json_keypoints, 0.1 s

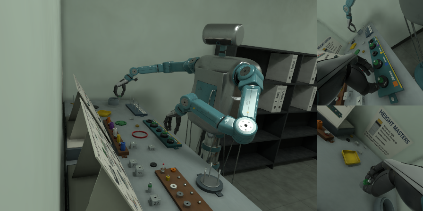R 482 -593 121, 0 0 -100, 100 -6 0, 12, tips 15 33 124, 24 63 125, 6 58 125. L 347 68 89, 0 0 -100, -27 96 0, 35, tips 15 -21 124, 25 -71 125, 6 -71 125. Base. Camera 879 1018 514, -40 -88 -26, -91 39 10
{"right": {"points": [482.2, -592.5, 241.1, 466.0, -592.1, 121.1, 498.4, -594.0, 121.1], "thumb": [15.0, 33.1, 124.0], "index": [23.8, 62.9, 125.3], "middle": [5.6, 58.3, 125.1]}, "left": {"points": [346.6, 68.5, 208.6, 339.2, 94.7, 88.6, 353.9, 42.1, 88.7], "thumb": [14.9, -21.5, 124.3], "index": [24.6, -70.7, 125.4], "middle": [5.8, -71.4, 124.9]}, "base": [0.0, 0.0, 0.000]}

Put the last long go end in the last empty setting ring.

{"right": {"points": [496.1, -542.7, 255.7, 485.9, -543.7, 135.7, 505.8, -541.6, 135.7], "thumb": [16.0, 47.5, 119.1], "index": [22.4, 54.7, 123.0], "middle": [5.6, 51.7, 122.0]}, "left": {"points": [362.7, 89.8, 233.0, 353.5, 117.3, 113.0, 371.8, 62.3, 113.0], "thumb": [14.9, -20.0, 124.3], "index": [23.6, -73.1, 125.3], "middle": [6.1, -73.4, 124.9]}, "base": [0.1, 0.1, 0.000]}
